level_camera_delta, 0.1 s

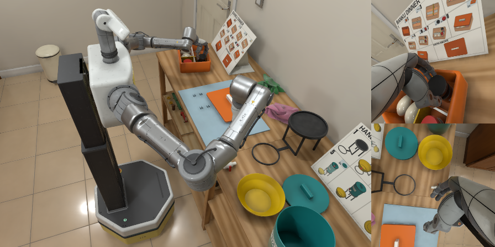R 245 785 789, 17 68 71, -5 73 -68, 68, tips 12 8 134, 26 93 136, 7 93 135, -11 43 71. L 115 970 1577, 4 100 5, -65 7 -75, 53, tips 13 -14 134, 26 -83 135, 7 -82 135, -12 -46 60. Base. Camera 1919, 0 72 69, 100 0 0

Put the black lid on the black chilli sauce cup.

R500500500500500500499t500499500m500499500r500500500 L499515500500500499486t500490499i499505499m500504499r500500500 B500500500
